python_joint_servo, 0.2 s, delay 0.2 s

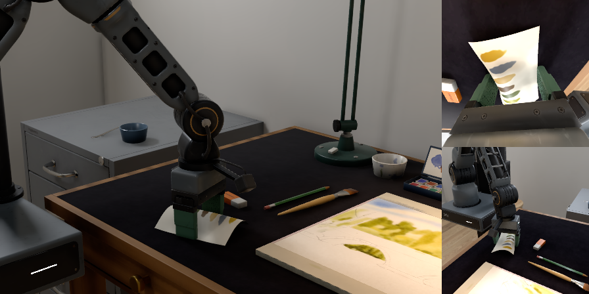R joints -64 31 111 -1 38 47, 248 384 13, 1 0 -100, 30 -95 1, 74. Torso joints 391. Camera 1074 -325 500, -70 64 -31, 68 74 0
arm.servo_j([-1.120, 0.546, 1.934, -0.017, 0.663, 0.826])
arm.gripper.move(0.074)
torso.move(0.391)

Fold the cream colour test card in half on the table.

arm.servo_j([-1.101, 0.541, 1.962, 0.005, 0.629, 0.790])
arm.gripper.move(0.056)
